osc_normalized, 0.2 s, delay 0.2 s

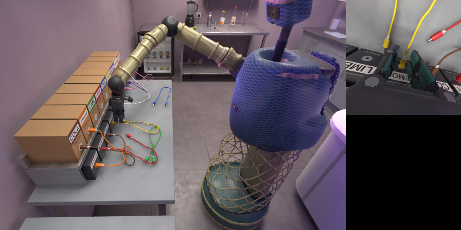R 856 -141 936, 10 -2 -100, 15 99 0, 31. Base. Camera 673 779 1637, -12 -78 -61, -99 15 1

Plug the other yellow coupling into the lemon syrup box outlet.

[-0.064, -0.129, -0.066, 0.001, -0.004, -0.039, 0.22, 0.000, 0.000, 0.000]
